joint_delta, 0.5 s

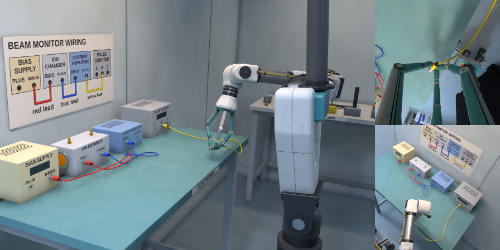R joints 115 99 -104 137 105 -80 -131, 386 -345 53, 9 35 -93, -98 19 -2, 6, tips 0 -20 198, 0 2 198, -6 1 200. Torso joints 280. Base. Camera -110 1046 525, 39 -88 -26, -91 -42 4

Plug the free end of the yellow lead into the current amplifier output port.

R497450522472468535685518t500518494i477485487m529486485 B500500500
